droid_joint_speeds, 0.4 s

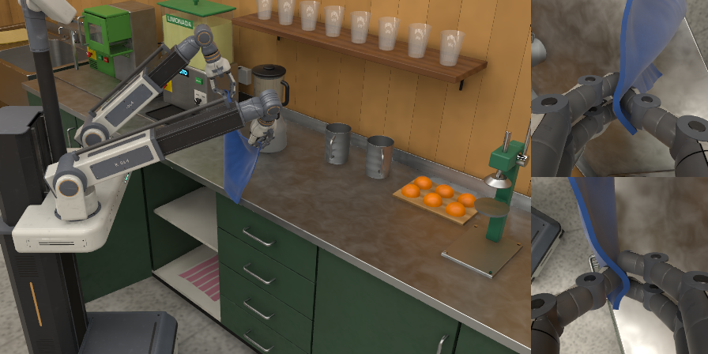R joints -9 108 257 33 -109 -15, 655 50 1167, -14 51 -85, 83 52 18, 0, tips 0 -6 142, 12 7 144, -12 7 145. L joints 6 130 118 -4 -110 2, 541 237 1284, 33 11 -94, -93 -16 -34, 0, tips 0 7 146, 12 -4 147, -12 -3 147. Torso joints 657. Camera 628 -1809 2073, 2 87 -49, 100 -2 1

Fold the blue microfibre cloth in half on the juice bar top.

[-0.05, 0.18, 0.022, -0.49, -0.02, -0.23, 1.00, 0.000, 0.000, 0.000, 0.000, 0.000, 0.000, 0.000, 0.000, 0.000, -0.17, -0.02, -0.065, -0.18, 0.03, 0.74, 1.00, 0.000, 0.000, 0.000, 0.000, 0.000, 0.000, 0.000, 0.000, 0.000, 0.000]
